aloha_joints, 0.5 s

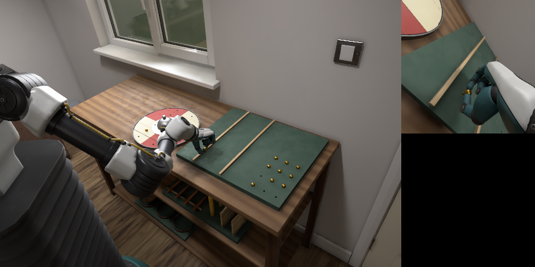R joints -22 48 94 6 -48 51, 336 -566 64, -6 -21 -98, 87 -50 5, 3, tips 18 34 106, 18 58 108, 7 44 66, -10 42 59, -22 41 53. Torso joints 460. Base. Camera -532 -626 814, 79 7 -60, 0 -99 -11
[-0.382, 0.842, 1.633, 0.101, -0.834, 0.891, 0.03, 0.018, 0.034, 0.106, 0.018, 0.058, 0.108, 0.007, 0.044, 0.066, -0.010, 0.042, 0.059, -0.022, 0.041, 0.053, 0.460, 0.000, 0.000, 0.000]

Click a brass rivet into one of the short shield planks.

[-0.129, 0.543, 1.676, 0.120, -0.919, 0.329, 0.01, 0.018, 0.036, 0.105, 0.018, 0.055, 0.107, 0.007, 0.044, 0.066, -0.010, 0.042, 0.059, -0.022, 0.041, 0.053, 0.460, 0.000, 0.000, 0.000]
